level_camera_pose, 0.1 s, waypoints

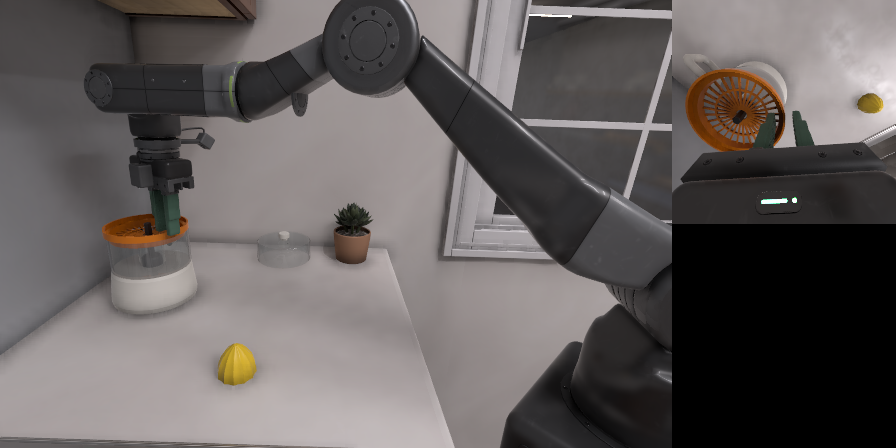R -292 206 595, -1 100 0, 83 1 -56, 24. Camera 370, 1 31 95, 100 -3 0
R427552399499600500583501444024

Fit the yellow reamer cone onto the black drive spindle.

R428548398499600501583501444024
